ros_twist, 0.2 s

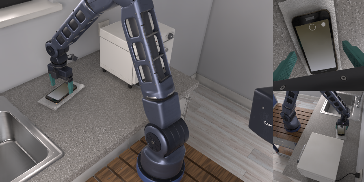R 733 -30 51, 1 0 -100, -98 -22 0, 100. Camera -256 597 934, 50 -61 -61, -74 -67 7

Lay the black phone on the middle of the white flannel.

twist: {linear: {x: -0.116, y: 0.008, z: 0.169}, angular: {x: 0.00, y: 0.00, z: 0.00}}
gripper: {position: 0.100}
